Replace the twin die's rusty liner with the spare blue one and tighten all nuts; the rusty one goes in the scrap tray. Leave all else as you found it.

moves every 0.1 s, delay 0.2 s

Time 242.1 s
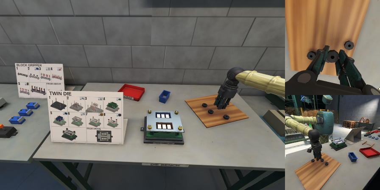C537 R637643409499600500503500400031e668563296

R500522501
R499516500
R499508500
R499502500500500500517
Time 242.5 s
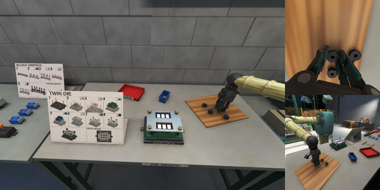C537 R641653411500600500494500400031e667566298

hold
hold
hold
hold
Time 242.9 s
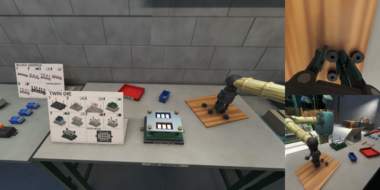C537 R641655411500600500494500400048e667566298

hold
R499492500e501500498
R498484499e502499496
R494476497e502494495
R488471495e502493495
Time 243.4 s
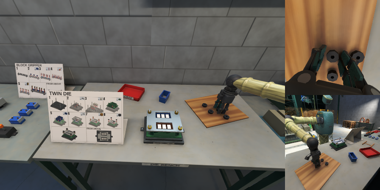C538 R640652411500600500494500400048e668566297

R475473490
R463478484499500500497
R454481481
R450481480e499493500
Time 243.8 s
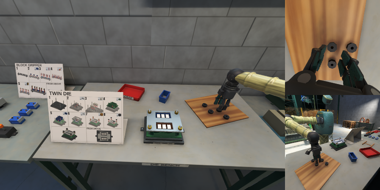C537 R631641407500600501494501400048e669562295

R449481479e498494502
R449481479e496492505
R449481479e495492507
R448481479
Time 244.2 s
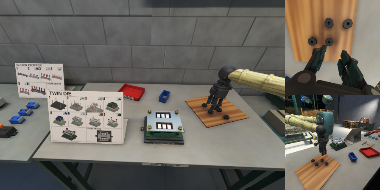C537 R612634399500600500494500400045e668558295

R448481479500500500497
R448481479
R448483478e489490515
R448485478
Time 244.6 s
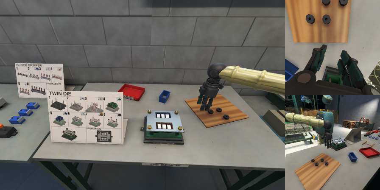C537 R587625390501600501494501400042e665553299

R448489479
R447492479e482488522
R445495478e479489525
R446498478499500501497e477489526
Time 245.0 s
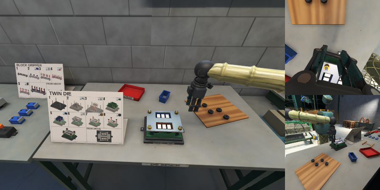C537 R565620381501600501494501400042e658548308

R446499478e475488527
R446500478e471489529
R446500478e468489530
R446500478e466490530
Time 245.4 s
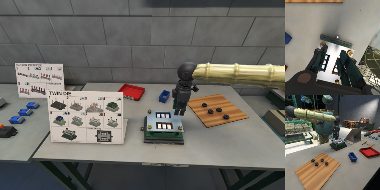C537 R542619372500600500494500400039e648543320

R446500478e463490530
R449502479500500501497e463491528
R458509482e466497525
R468517487
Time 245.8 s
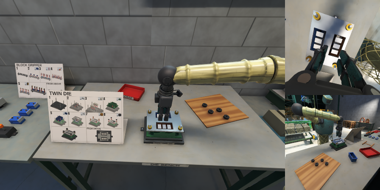C537 R519619363501600501494501400038e632538333

R482524493
R493526498
R498523499e497514506
R500517500e499512504
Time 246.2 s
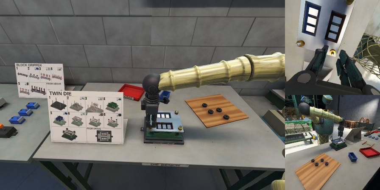C537 R510629360500600500494500400036e624540340

R500509500e500506502
R499503500500499500500e500502501
hold
R500499500500500500476
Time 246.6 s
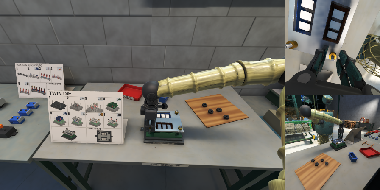C537 R510634360500600500494500400036e624543341

R500499500
hold
hold
hold
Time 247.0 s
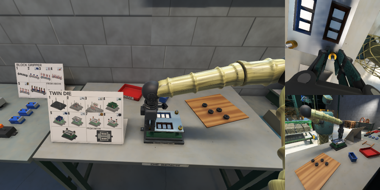C537 R510633360500600500495500400017e624543341

R500500500500500500494
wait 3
R500493500
R500485500
R499476499
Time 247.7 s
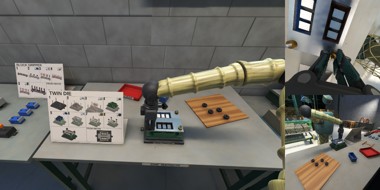C538 R510631360500600500495500400017e624542340

R500471500e503489494
R507469502
R516472504
R530482508e526498479
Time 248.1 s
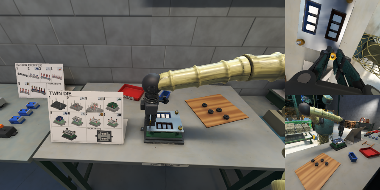C537 R513619360500600500495500400017e627537337

R542493512e535508475
R551500515e540512470
R555502516e539513468
R555502515e538514466
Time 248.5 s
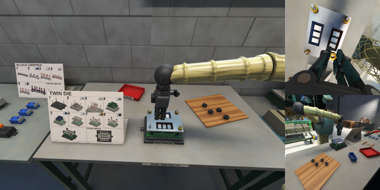C537 R528616364499600500495500400017e640539326

R554502515e534514467
R554503515e530514468
R555503516e528514468
R555506516e525515469
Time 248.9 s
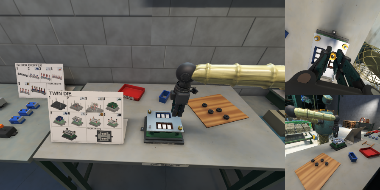C537 R555618371499600500495500400017e655545311

R553510515e522516472
R551516515e519517475
R550522515e517518477
R548527514
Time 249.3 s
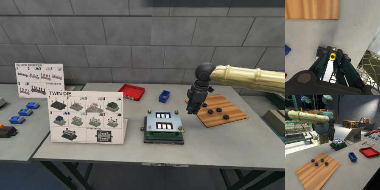C537 R578623378499600500495500400017e665553298

R547530513
R546531513
R544532513
R538534512e506516491
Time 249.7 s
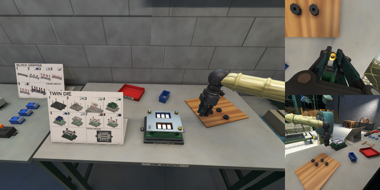C537 R599636383499600500495499400017e671559290

R530536509
R517533505
R506527502
R500520501
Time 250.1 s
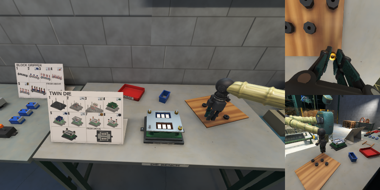C537 R610649385499600499494499400017e672565287

R498515500
R499508500
R499502500500500500519
hold
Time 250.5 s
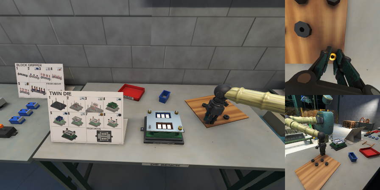C537 R610656386500600500495500400017e672566288

hold
hold
hold
hold
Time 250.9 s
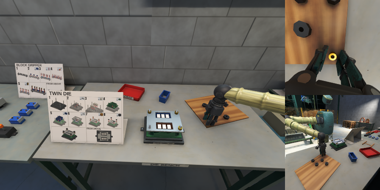C537 R610656386500600500495500400036e672566288

R500493500
R499485500
R496475500
R491467499e500493498
R479465499e496492506
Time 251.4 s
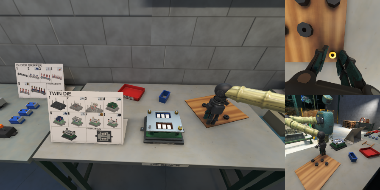C537 R610650386500600500495500400036e672564287

R467467500e493489513
R458468500e489484519
R455469499e487485522
R454469499
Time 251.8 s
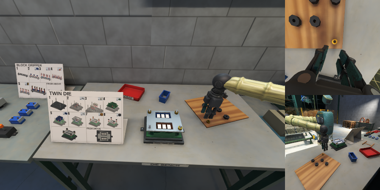C537 R597636386500600500495500400036e670559292

R454471499
R452474500
R450478499e478484528
R448486499e476487530
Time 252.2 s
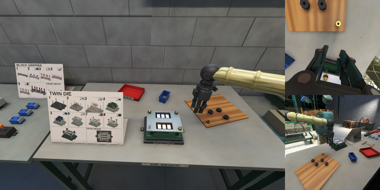C537 R575622386500600500495500400036e662552303

R450495499e476491530
R460507500
R472518499
R485525499
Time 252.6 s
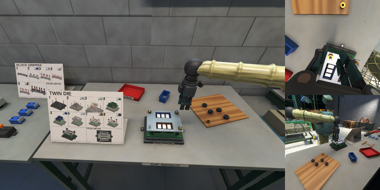C537 R558621386500600500495500400036e653547315

R494526500
R499522500e499510504
R500515499e502510501
R500508499
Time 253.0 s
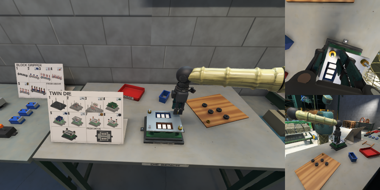C537 R553632386500600500495500400036e650550320

hold
hold
R499499500500500500476
hold
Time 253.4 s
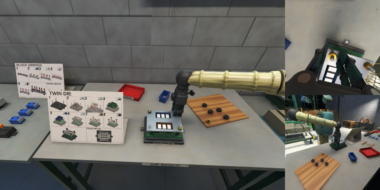C537 R554634386500600500495500400036e650551320

hold
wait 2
R500500500500500500494
hold
hold
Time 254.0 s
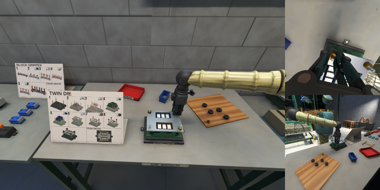C537 R554633386500600500495500400017e650551320

hold
R499492500
R500484500
R500475499
R501470500
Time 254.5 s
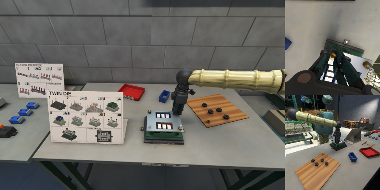C538 R553630386500600500495500400017e650550319

R507469503e504491492
R516474506e508496489
R531487510e513503485
R543500514e518509481
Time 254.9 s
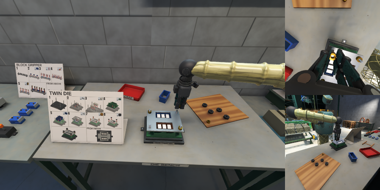C537 R559617388499600500495500400017e652546316

R549513517e518513481
R551521518e517515482
R549527517501500499500e515516484
R546531515e512516487
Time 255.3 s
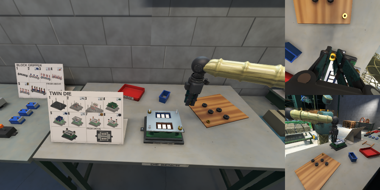C537 R577622394499600499495499400017e659551307

R544535514e511517488
R543536515e508517492
R538537514e505515496
R531538511e504514497
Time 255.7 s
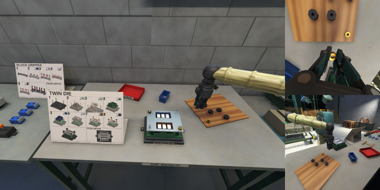C537 R599639401500600499495499400017e664558303

R519535506e502514500
R507529502
R500522500
R499516500
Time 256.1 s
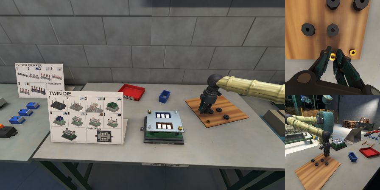C537 R607653403500600500495500400017e664564302

R499508500
R499502500500500500519
hold
hold
